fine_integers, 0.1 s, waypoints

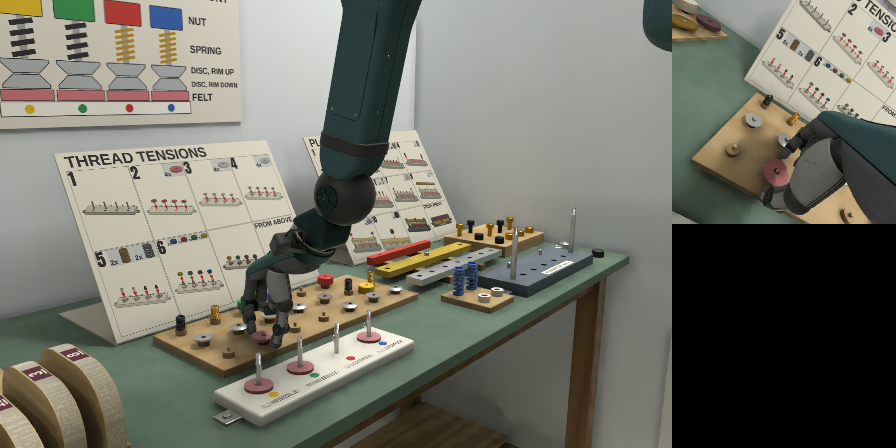R 628 119 29, 2 15 -99, 100 -2 2, 27, tips 15 18 124, 15 76 125, 6 44 74. Camera -18 574 341, 72 -66 -20, -68 -74 0
62778,11888,2908,-21765,-21277,-1804,2696,1508,1795,12391,1507,7633,12543,613,4350,7420

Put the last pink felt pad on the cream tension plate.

62773,11864,2950,-21707,-21293,-1876,2021,1508,2195,12491,1507,7133,12543,613,4360,7357
